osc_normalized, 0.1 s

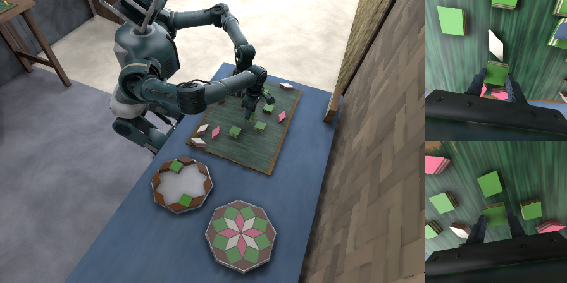R 488 -224 78, 0 0 -100, -51 -86 0, 41. L 456 -86 76, 0 0 -100, -51 -86 0, 41. Base. Camera 344 -995 902, -2 60 -80, 100 2 0

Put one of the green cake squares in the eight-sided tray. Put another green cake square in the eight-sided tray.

[0.000, 0.000, 0.000, 0.000, 0.000, 0.000, 0.36, 0.000, 0.000, 0.000, 0.000, 0.000, 0.000, 0.36, 0.000, -0.024, -0.039]
